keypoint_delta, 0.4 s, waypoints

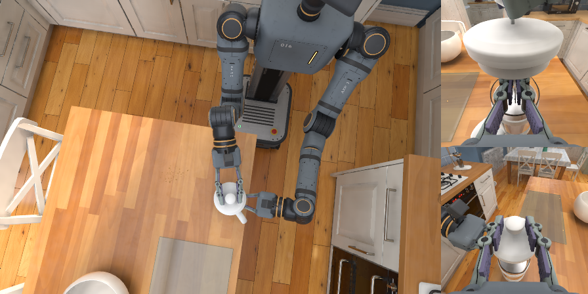R 30 818 0, 10 34 -93, -99 0 -11, 38. L 33 924 -5, -95 26 16, 16 0 99, 4. Camera 2062, 0 98 18, 100 0 0

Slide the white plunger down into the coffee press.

R500501500495500499505500500 L500500500499499496500499505
